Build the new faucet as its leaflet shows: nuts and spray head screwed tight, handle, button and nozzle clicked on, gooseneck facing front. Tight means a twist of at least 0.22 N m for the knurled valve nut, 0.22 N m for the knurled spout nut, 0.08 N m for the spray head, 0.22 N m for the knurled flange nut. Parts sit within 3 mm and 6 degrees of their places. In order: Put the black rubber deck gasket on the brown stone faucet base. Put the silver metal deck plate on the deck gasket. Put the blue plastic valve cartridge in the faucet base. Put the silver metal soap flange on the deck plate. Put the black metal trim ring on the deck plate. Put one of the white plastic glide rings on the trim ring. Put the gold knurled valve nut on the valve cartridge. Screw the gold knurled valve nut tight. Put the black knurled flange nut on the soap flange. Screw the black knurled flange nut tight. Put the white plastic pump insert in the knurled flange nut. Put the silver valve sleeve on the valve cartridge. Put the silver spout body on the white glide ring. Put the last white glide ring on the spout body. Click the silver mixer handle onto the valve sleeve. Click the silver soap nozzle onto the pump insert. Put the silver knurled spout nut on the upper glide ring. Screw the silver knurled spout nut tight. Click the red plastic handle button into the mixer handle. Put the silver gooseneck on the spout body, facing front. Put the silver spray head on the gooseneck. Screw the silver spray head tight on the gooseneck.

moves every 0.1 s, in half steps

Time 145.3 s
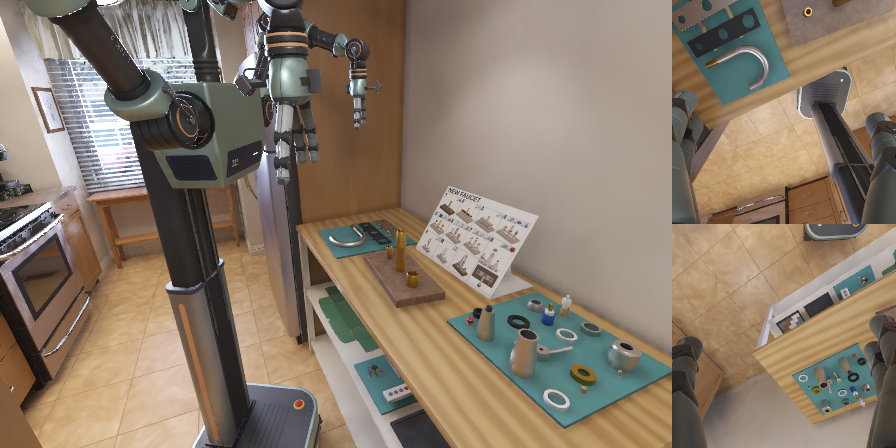C521 R486520380500600500514500599126t500425646i512574647m488574647e409444371 L521520559500600500485500401126t500575645i512426647m488426647e448438583

L500500496496496500500
L501502493493496499500
L503504492488494498500
L504506490487492499500
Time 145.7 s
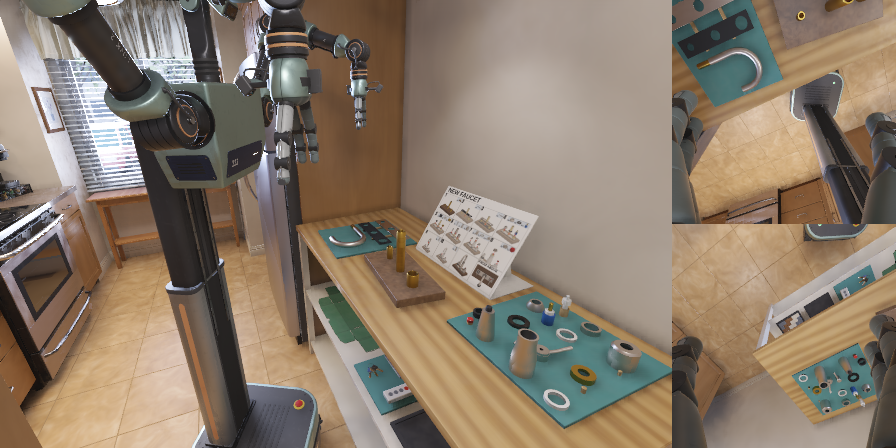C521 R486520380500600500514500599126t500425646i512574647m488574647e409444371 L522520557500600496487496401126t500575645i512426647m488426647e449440585

L505506487484490498500
L507506484480488498500
L509506481478484498500
L511506480476482499500
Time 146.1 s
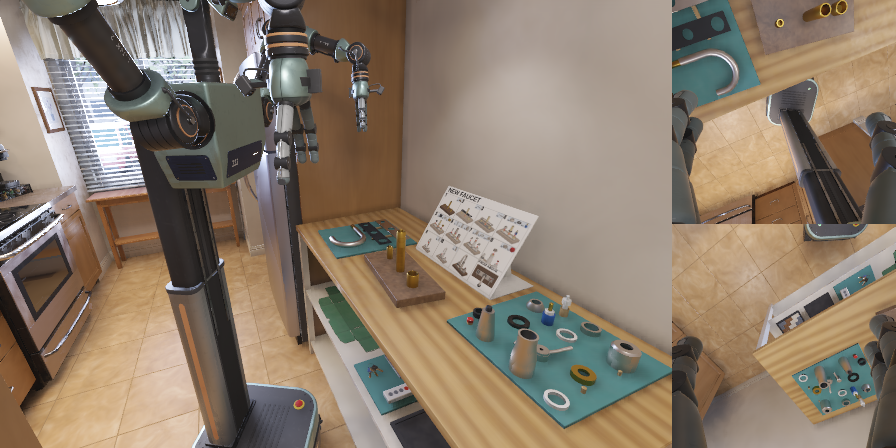C521 R486520380500600500514500599126t500425646i512574647m488574647e409444371 L524522553502598481497482402126t500575645i512426647m488426647e450444590

L512506478472482501500
L514504477470480500500
L518502475468476500500
L520500475464474502500
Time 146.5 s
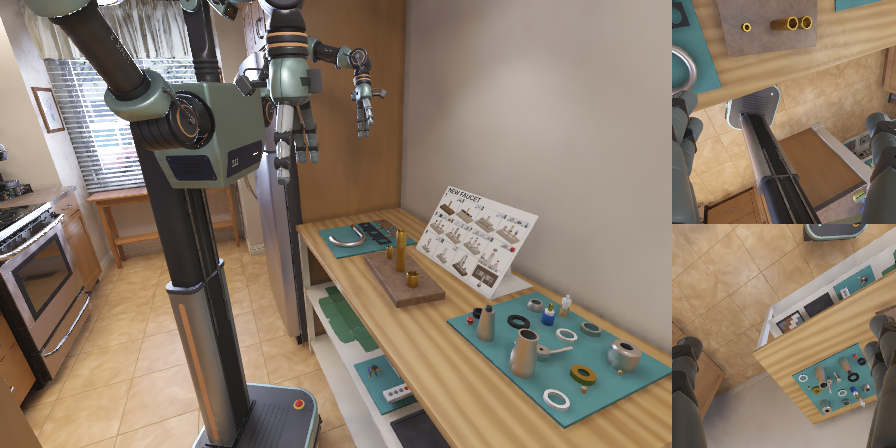C521 R486520380500600500514500599126t500425646i512574647m488574647e409444371 L528523548506592461512461409126t500575645i512426647m488426647e451451597

L521498476463474504500
L523498477459472506500
L526496479457468507500
L528492480454468510500
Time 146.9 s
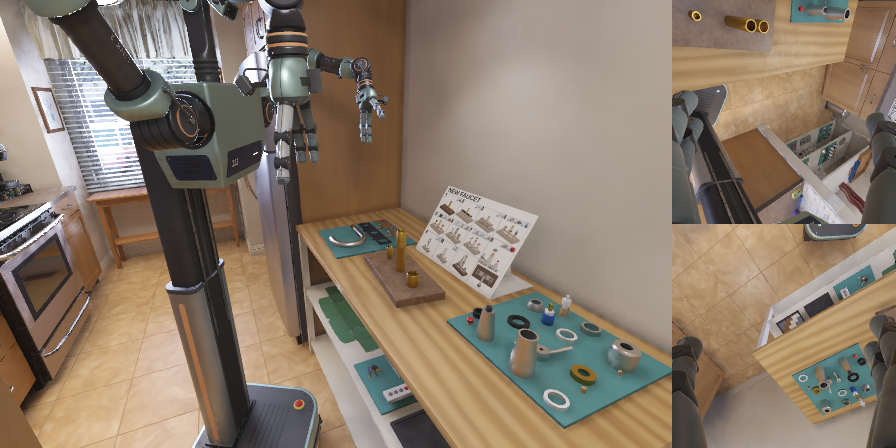C521 R486520380500600500514500599126t500425646i512574647m488574647e409444371 L533523542513578439531438428126t500575645i512426647m488426647e452461605

L532490483453466511500
L534490488451464514500
L534488493449464517500
L537488500446462520500
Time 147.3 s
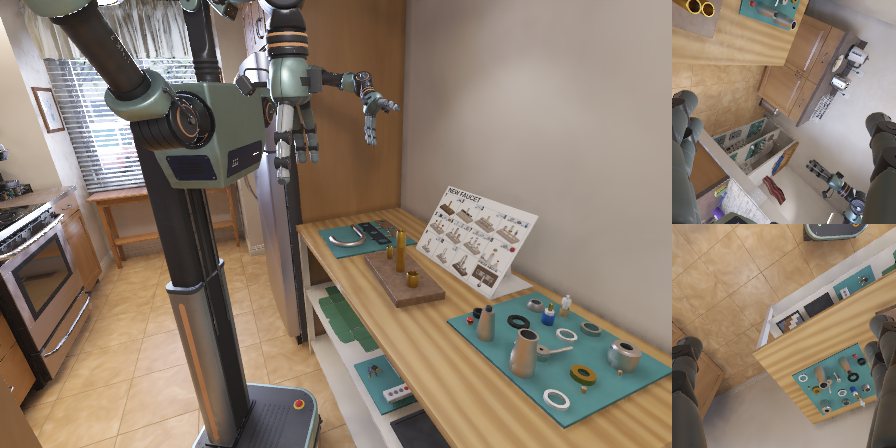C521 R486520380500600500514500599126t500425646i512574647m488574647e409444371 L540521539522558422550424458126t500575645i512426647m488426647e453475612

L539492506445462523500
L540494512442462526500
L541498520441462529500
L541502526439464531500e493592514
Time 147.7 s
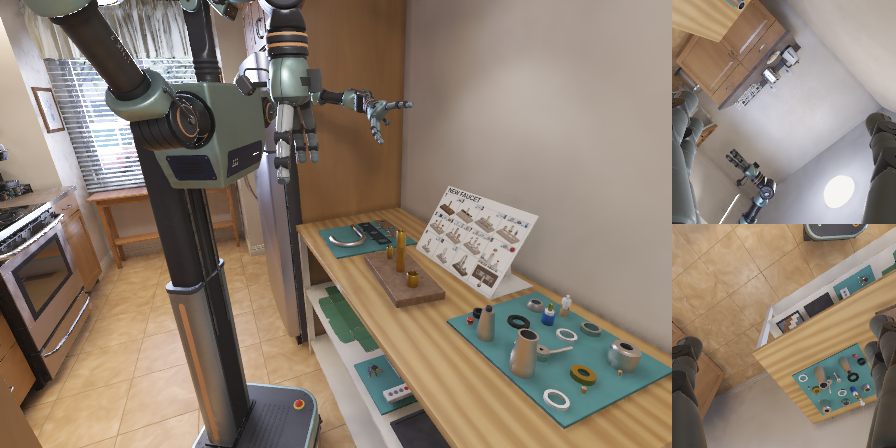C521 R486520380500600500514500599126t500425646i512574647m488574647e409444371 L551519541540525412571430512126t500575645i512426647m488426647e452495618

L543510532437464535500
L541518537435464537500
L539526542434466538500
L536536546432468539500
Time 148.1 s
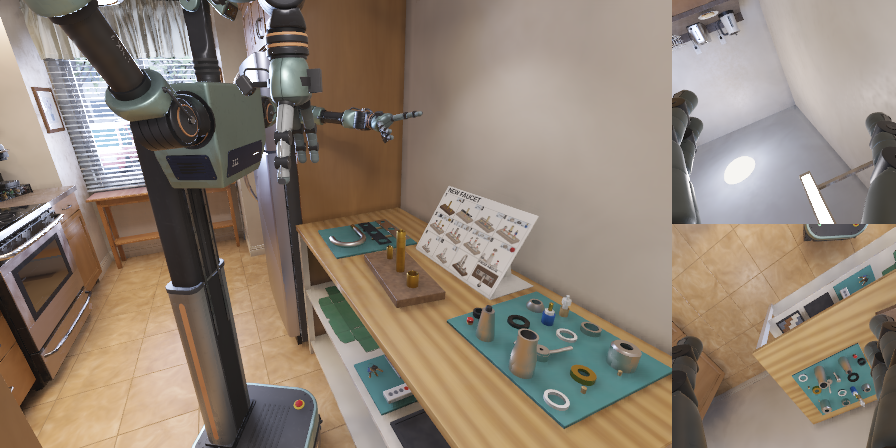C521 R486520380500600500514500599126t500425646i512574647m488574647e409444371 L559521548556501417576461551126t500575645i512426647m488426647e450513618

L535548548429468542500
L531560548430470544500
L525572546430474544500
L521584541428474545500
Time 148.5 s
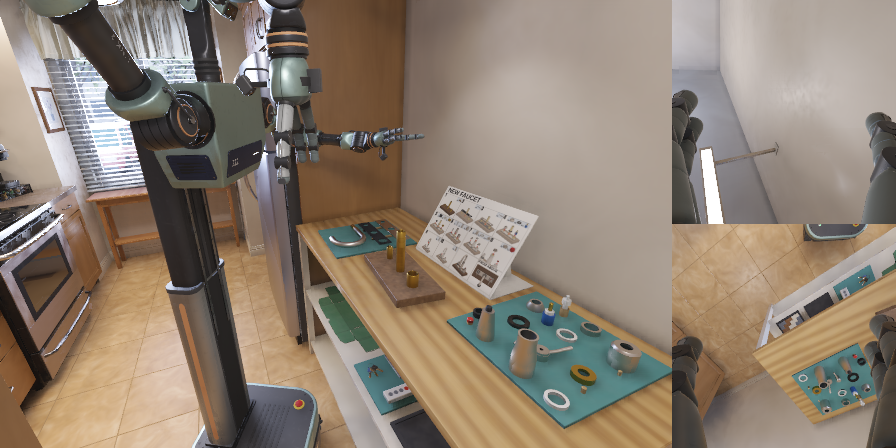C521 R486520380500600500514500599126t500425646i512574647m488574647e409444371 L568534560577483439563525573126t500575645i512426647m488426647e446535614

L516592534426476546500
L510606528422478547500
L504612520424480547500
L501626513423478549500
